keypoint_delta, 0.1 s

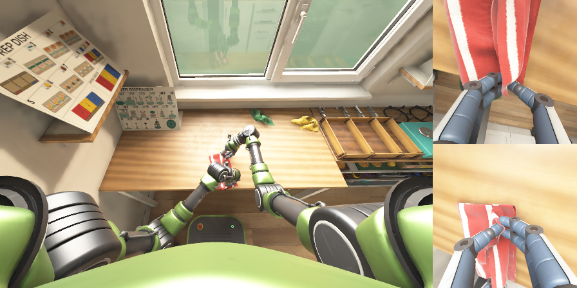R 65 832 427, -26 96 -8, 92 27 27, 0, tips 0 -10 144, 12 -2 145, -12 -2 146. L 84 830 250, 3 100 1, 97 -3 24, 0, tips 0 9 144, 12 -3 147, -12 -1 146. Base. Head 0 58. Camera 1640, 0 85 53, 100 0 0

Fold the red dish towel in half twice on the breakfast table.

R497497499516505504516502504t500499498i500511499m500511499 L504498499514498503505500501t500502498i500493498m500492498 B500500500
